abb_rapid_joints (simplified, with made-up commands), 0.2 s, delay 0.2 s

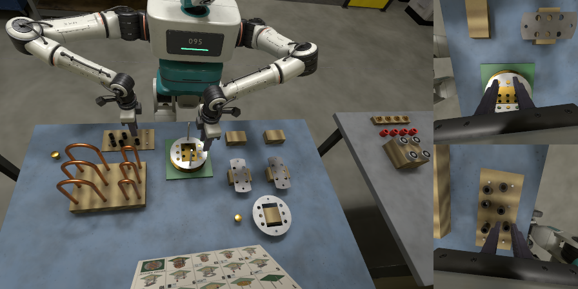R joints 104 64 -119 137 83 -75 -20, 306 -245 38, 0 0 -100, -100 -4 0, 27. L joints 111 18 -113 101 108 -71 -4, 419 40 106, 0 -1 -100, 99 17 0, 37. Torso joints 327. Base. Camera 898 -77 872, -52 18 -84, 11 98 15
T_ROB_R: MoveAbsJ [104.1,64.2,-118.7,136.8,82.6,-74.9,-20.1], v10, fine, tool0;
T_ROB_R: g_MoveTo 26.8;
T_ROB_L: MoveAbsJ [111.4,17.5,-112.6,101.1,108.1,-70.8,-3.9], v10, fine, tool0;
T_ROB_L: g_MoveTo 36.5;
Set_torso [326.7];
Set_base [0.0,0.0,0.0];

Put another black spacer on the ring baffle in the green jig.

T_ROB_R: MoveAbsJ [104.0,64.2,-118.9,136.8,82.2,-74.8,-20.0], v10, fine, tool0;
T_ROB_R: g_MoveTo 8.8;
T_ROB_L: MoveAbsJ [112.5,24.9,-119.7,94.2,110.5,-69.6,21.8], v300, fine, tool0;
T_ROB_L: g_MoveTo 72.5;
Set_base [0.0,-0.1,0.0];
